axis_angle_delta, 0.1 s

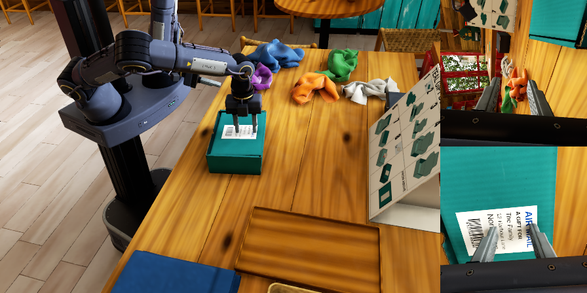R 527 46 87, 3 1 -100, 89 45 3, 46. L 343 158 172, 85 42 -31, -28 -13 -95, 40. Base. Camera 1084 -761 808, -50 60 -63, 81 59 -9

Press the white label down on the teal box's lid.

right position: -1.2 -0.6 0.3; rotation: 0.11 0.99 -0.06 0.1; gripper: 4.7
left position: 0.0 0.0 0.0
base: 0.0 0.0 0.0
